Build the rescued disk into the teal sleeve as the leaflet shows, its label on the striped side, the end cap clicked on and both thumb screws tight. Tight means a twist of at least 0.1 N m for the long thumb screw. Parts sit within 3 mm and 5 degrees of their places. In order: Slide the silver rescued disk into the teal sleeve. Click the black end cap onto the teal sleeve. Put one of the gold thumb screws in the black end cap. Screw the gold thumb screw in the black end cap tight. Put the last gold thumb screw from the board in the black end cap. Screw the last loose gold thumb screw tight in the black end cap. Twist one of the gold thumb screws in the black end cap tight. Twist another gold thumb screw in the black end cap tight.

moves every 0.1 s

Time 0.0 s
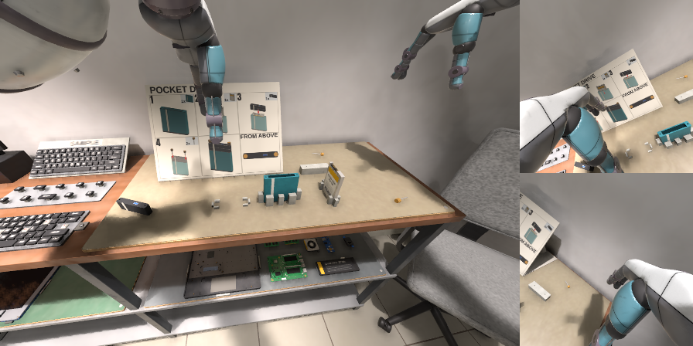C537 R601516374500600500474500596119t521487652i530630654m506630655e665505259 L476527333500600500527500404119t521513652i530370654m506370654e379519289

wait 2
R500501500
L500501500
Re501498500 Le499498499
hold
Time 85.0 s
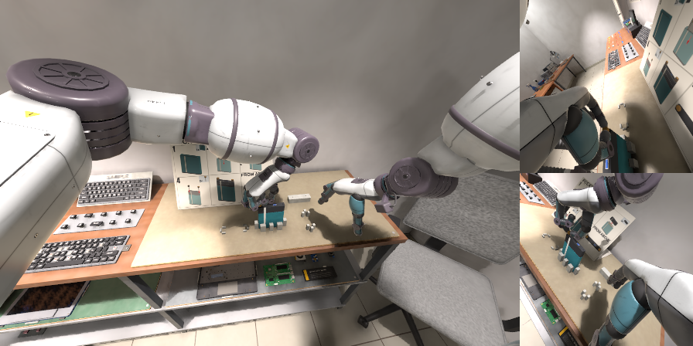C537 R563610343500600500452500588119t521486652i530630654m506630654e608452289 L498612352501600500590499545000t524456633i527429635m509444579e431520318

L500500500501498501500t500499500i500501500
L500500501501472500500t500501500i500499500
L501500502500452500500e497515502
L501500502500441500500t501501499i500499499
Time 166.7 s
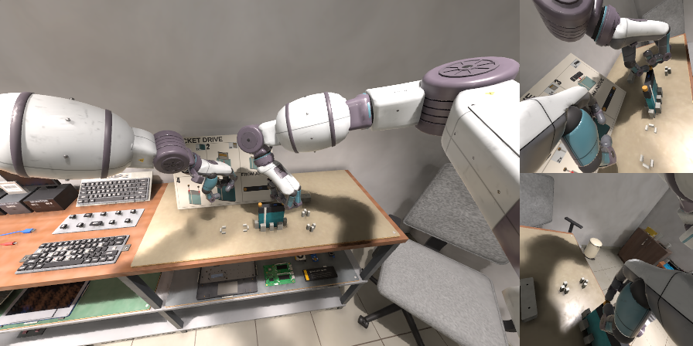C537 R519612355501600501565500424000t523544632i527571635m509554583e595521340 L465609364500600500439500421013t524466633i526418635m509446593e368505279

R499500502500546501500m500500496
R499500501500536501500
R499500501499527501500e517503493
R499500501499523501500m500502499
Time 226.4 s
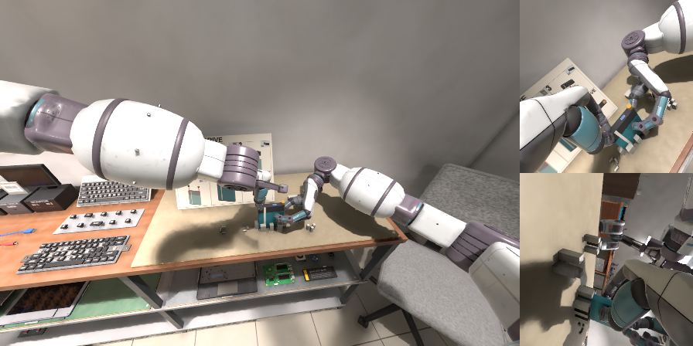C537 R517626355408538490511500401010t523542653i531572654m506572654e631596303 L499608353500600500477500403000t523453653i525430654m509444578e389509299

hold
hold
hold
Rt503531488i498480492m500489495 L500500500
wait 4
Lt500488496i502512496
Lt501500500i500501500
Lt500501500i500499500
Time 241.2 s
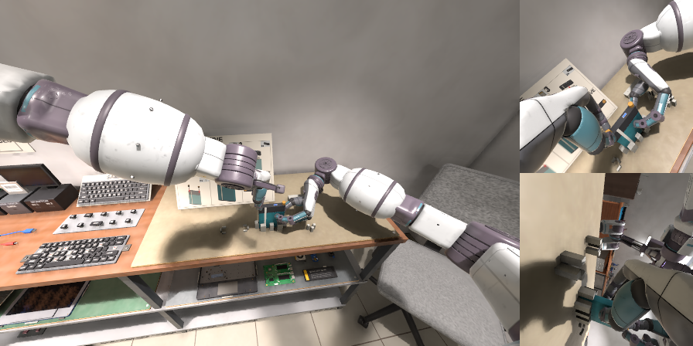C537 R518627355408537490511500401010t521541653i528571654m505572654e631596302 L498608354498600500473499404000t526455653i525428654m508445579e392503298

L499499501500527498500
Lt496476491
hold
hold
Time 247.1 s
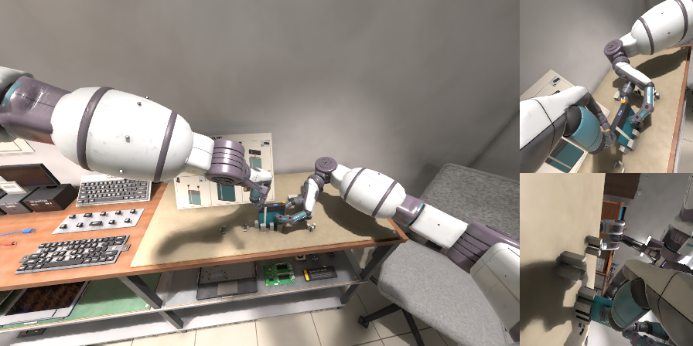C537 R518626355408537490511500401010t520542653i528571654m505572654e631596302 L498608353499600500444499417000t528453653i524427655m509445579e387501295

Lt493484494
Rt503532487m501492497 Li503521492
hold
hold
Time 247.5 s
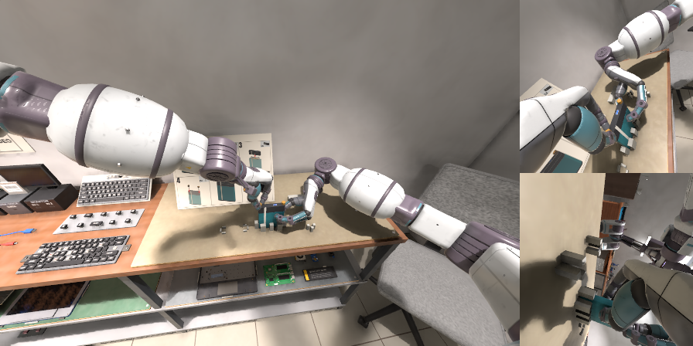C537 R517627355408537490511500401010t520542653i528571654m505572654e631596302 L498608354500600500436500423000t528454653i524427655m509445579e387499294

Lt495490497i502512496
Lt499498499i500502499
Lt500501500i500499500
hold
Lt499501500i500499500
hold
Lt499504500i499496500
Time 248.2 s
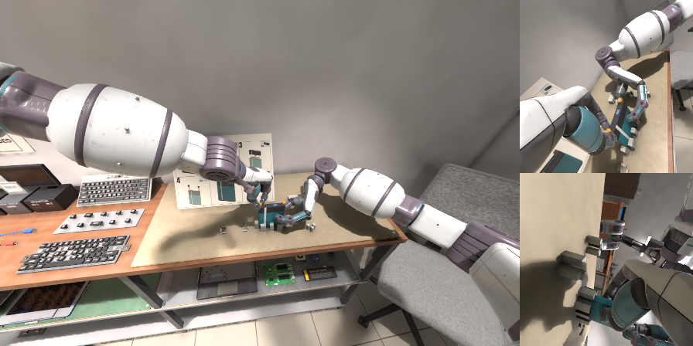C537 R517627355408537490511500401010t520542653i528571654m505572654e631596302 L497608354500600500436500423001t528456653i524424655m509445579e387499294

Lt496510500i499492500m500501506
Lt495511500i499492500m500501505
Lt495507500i499496500m500503506
Li500499500m500500507
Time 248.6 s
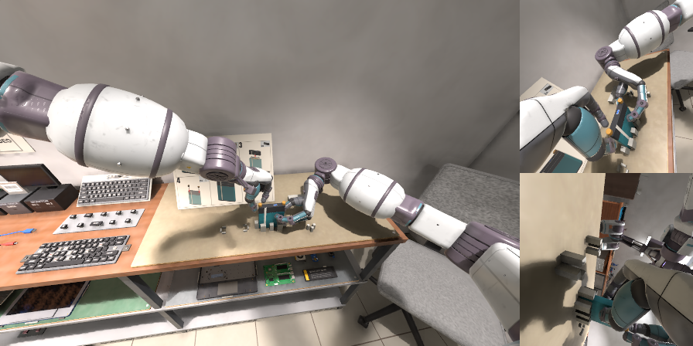C537 R517627355408537490511500401010t520542653i528571654m505572654e631596302 L497608354500600499436500423014t524466653i523417655m509446584e387499294

hold
L500499500500498500500t499498500i500502500m500498505
L501498500500494500500m500500503
L502497500500487500500
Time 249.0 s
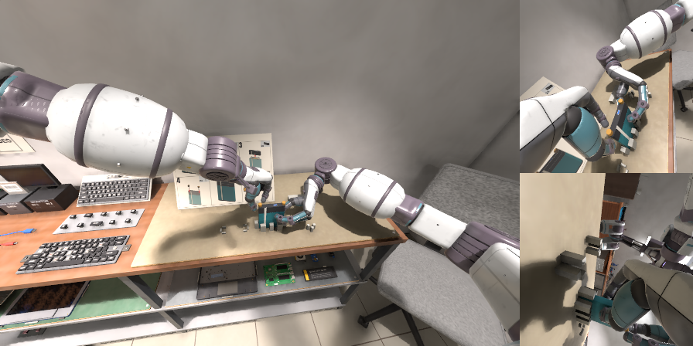C537 R517627355408537490511500401010t520542653i528571654m505572654e631596302 L498608354500600499439500421014t522466653i523418655m509446592e387500294

L504495501500478500500
L508493501500470500500
L513494501500465501500e527502518
L519496501500464501500e542497523
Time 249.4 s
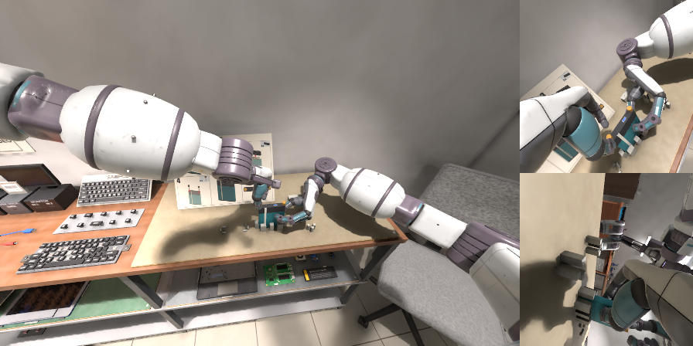C537 R518627355408537490511500401010t520542653i528571654m505572654e631596302 L500606354501600499466499406013t522465653i523418655m509446592e392502298

L525498501501464501500
L528499501501464502500
L529501502500464502500
L528502502500467501500
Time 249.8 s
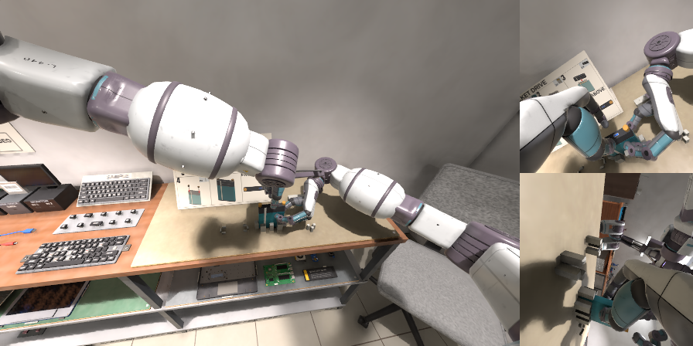C537 R517627355408537489511500401010t520542653i528571654m505572654e631596302 L510605355501600499522499402013t522465653i523418655m509446592e412502308

L524505502500474501500
L519506501500482502500
L512507500500490502500
L507506500
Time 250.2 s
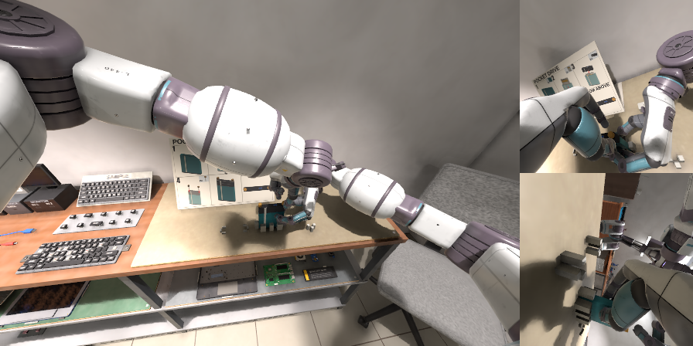C537 R517627355408537489511500401010t520542653i528572654m505572654e631596302 L518607355500600499548499412013t522465653i523418655m509446592e427505314

hold
hold
hold
hold
L500501500
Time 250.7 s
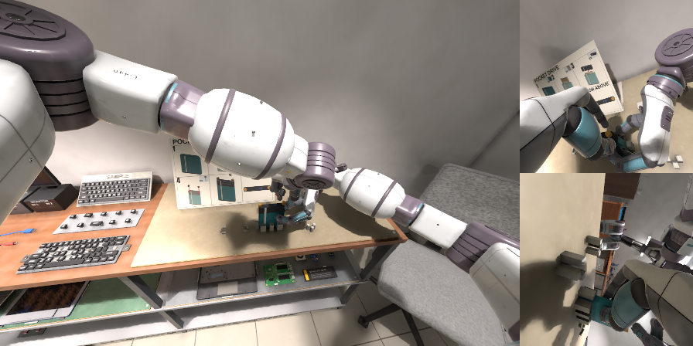C537 R518627355408537490511500401010t520542653i528571654m505572654e631596302 L519608356500600499549500413013t522465653i523418655m509446592e429506314

L500502500t500499500i501503500
Lt500496500i501506500
Lt500496500i501506500
Lt500496500i501506500
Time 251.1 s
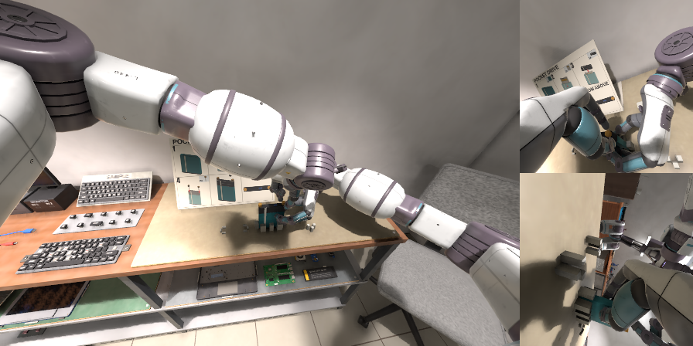C537 R518627355408537490511500401010t520542653i528572654m505572654e631596302 L519608356500600500548500413007t522462653i524423655m509446592e429506314

Lt500496500i501506500
Lt499496500i500506500
Lt499496500i500506500
Lt500499500i500503499
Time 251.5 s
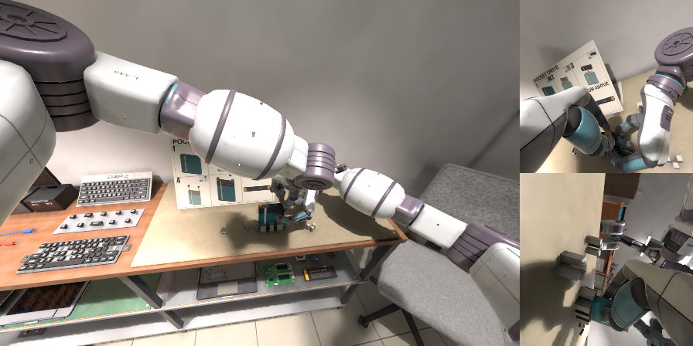C537 R518627355408537490511500401010t520542653i528571654m505572654e631596302 L519608356500600500548500413001t521459654i524429656m509446592e429506314

Lt501495498i501506497m500499498
Lt502491497i502510496m500501496
Lt501490497m500500496
Lt501490497i502511497m500500496
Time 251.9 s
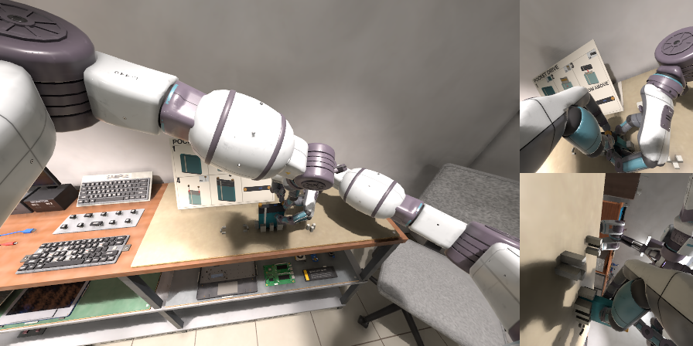C537 R518627355408537489511500401010t520542653i528572654m505572655e631596302 L519608356500600499548500413000t522458653i525430655m509446589e429506314

Lm500500496
Lm500500496
Lm500500496
hold
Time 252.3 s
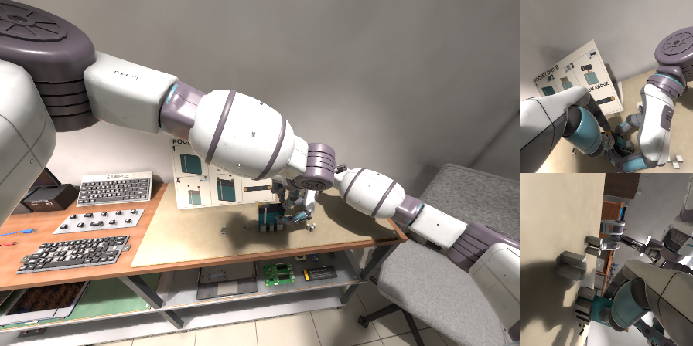C537 R518627355408537490511500401010t520542653i528572654m505572655e631596302 L519608356500600500548500413000t522458653i525430655m509446584e429506314

Lm500500496
hold
hold
Lt502484495i503516494m500498499
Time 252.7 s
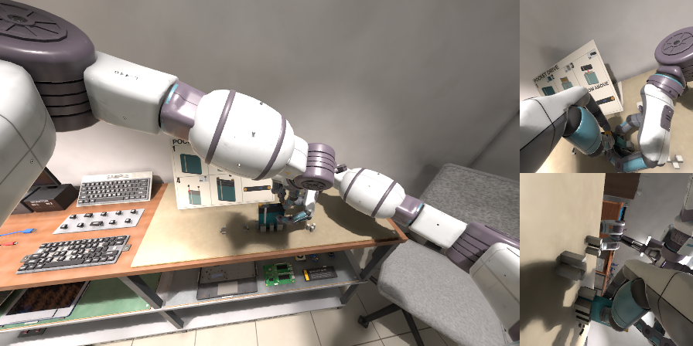C537 R518627355408537490511500401010t520542653i528572654m505572655e631596302 L519608356500600500548500413000t522458653i525430655m509446580e429506314

L500500500500503499500t503478493i504522491
L500500500500515499500i503523490e487493495
L499500500500530500500t502478492i502523490m500500499
L499499500500543500500
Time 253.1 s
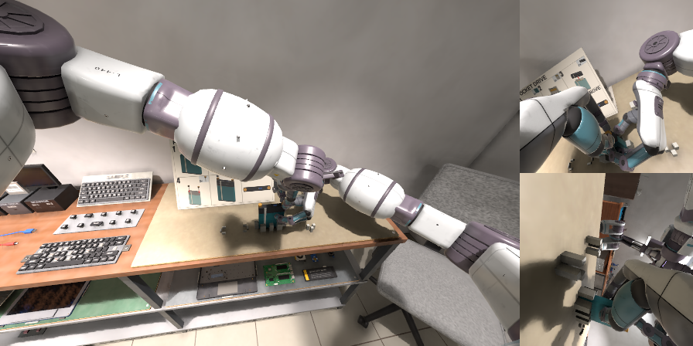C537 R517627355408537490511500401010t520542653i528572654m505572655e631596302 L519609356500600500530500405000t522457653i524430655m509444579e424505313

L498500500500550499500
L498500501500552499500
L499500501499551498500e460500484
Rt505532487i501482493 L499500501499547498500
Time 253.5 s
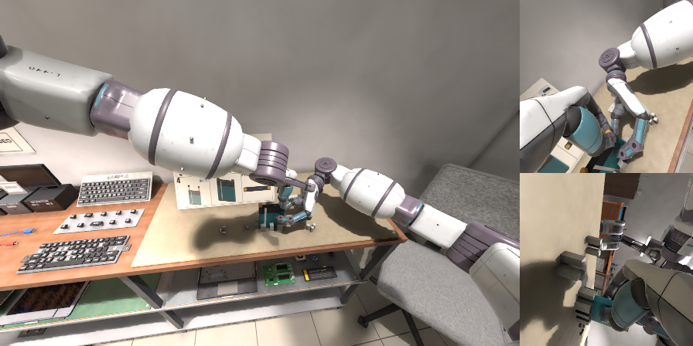C537 R518627355408537490511500401010t520542652i529572654m505573655e631596302 L519609356499600500455499411000t528456653i524430655m509444579e408504307

L499500501499542498500t495479492i504524490e488482488
L499500501500527498500e499481492
hold
R500500500 L500500500500500500500t490479492
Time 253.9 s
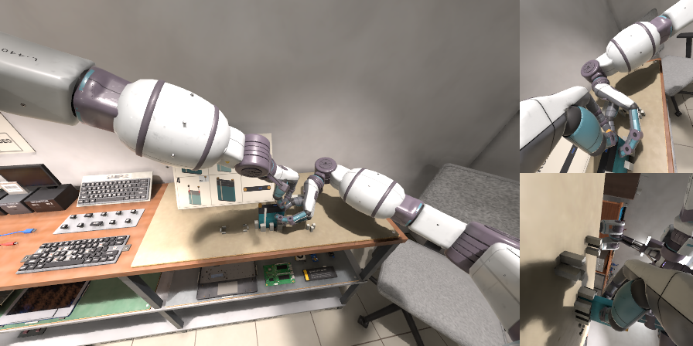C537 R517627355408537490511500401010t521542653i531572654m505573655e631596302 L518608356500600500430500429000t530457653i524430655m509444579e405498304

Ri499483493m500490496
hold
L500500500
Lt489479492i504525490
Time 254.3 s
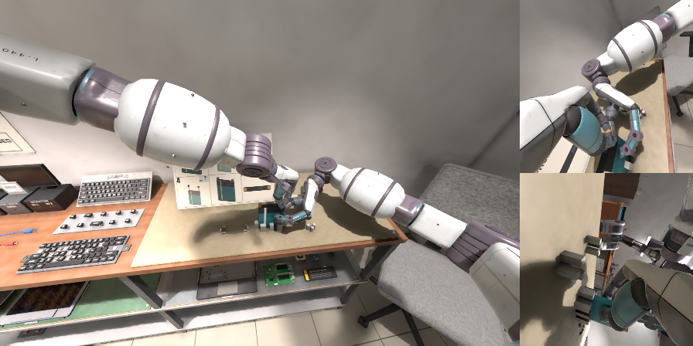C537 R517626355408537489511500401010t521542653i530572654m505573655e631596302 L519608356499600500431500427000t529457653i524430655m509444579e405498304

Lt493480493i504524490
Rm501492497 Lt498491497i497511496
Lt506505501i494488503m500500502
Lt507507502i497484504m500501504
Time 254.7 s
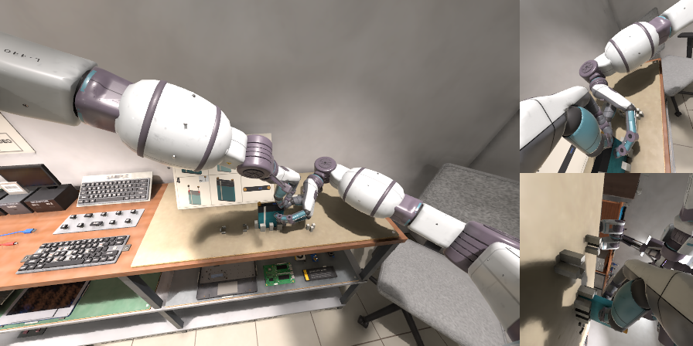C537 R517626356408537490511500401010t522541653i530571654m505571655e630596303 L519608355500600500431499428000t522457652i527442651m509445580e405498304

Li497483504m500501503
Lt504502500i497483504
Lt502502500i497483505
Lt499506500i496476505m500500503
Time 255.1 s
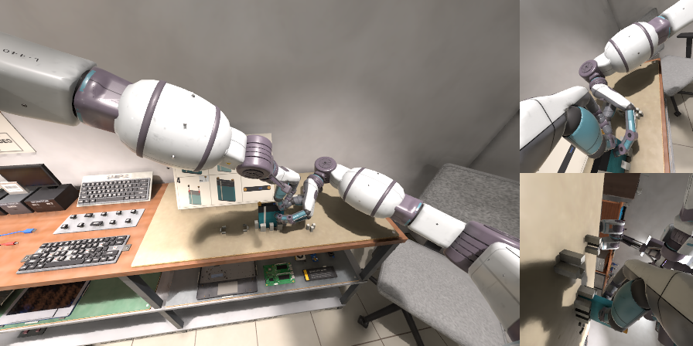C537 R517626356408537490511500401010t522541653i530571654m505571655e631596303 L519608355500600500430499428000t527461653i527439650m509445582e405498304

Lt496509500i494468505m500500507
Lt496506500i494465504m500500507
Lt496502500i495476502m499500506
Li500502500
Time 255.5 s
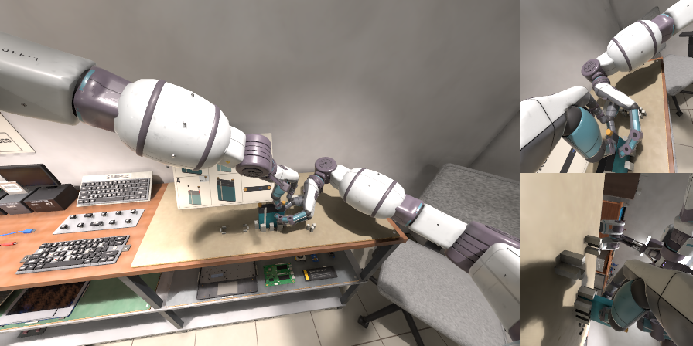C537 R517626355408537490511500401010t521542653i531572654m505572655e631596302 L518608356499600500431500428022t523468653i521405655m509446590e405498303

Li502511500m500500503
Li501511499
Rt503530488i499484494m501492496 Lt500502500i501504499
Rt501515495i500492497m501496498 L500498500t500505500i500497500
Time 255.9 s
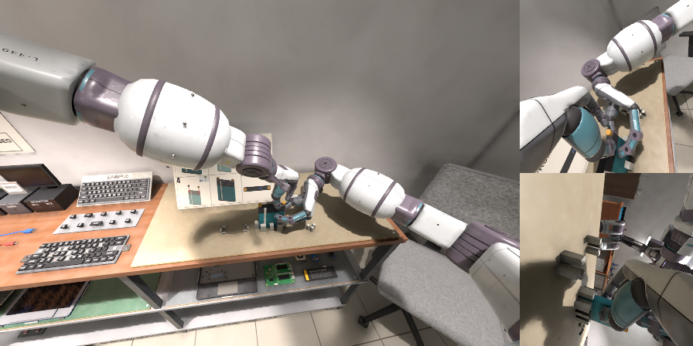C537 R517626355408537490511500401010t521542653i531572654m505572655e631596302 L518608356499600500431500428018t522468653i523415654m509446592e405498304

Rt500499500i500499500m500499500 L500494500t500509500i499492500
Ri500501500m499500500 L500487499t500508500
Rm500501500 L499479499
Rt500501500i500501500 L493472496
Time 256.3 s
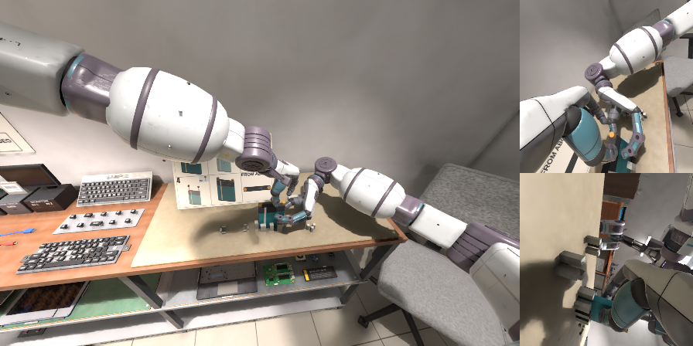C537 R517626355408537490511500401014t521539653i531574655m505574655e631596302 L518602356499600500431500428030t521477653i522407655m509446593e405495302

Rt500499500i500501500m500502500 L485468492
R502499500t500496500i500505500m500506500 L473468485e475476474
R506497500t500492500i499509500m500510500 L460470479e463477466
R512494501t500490500i499511500m501511500 L450476474e454483460
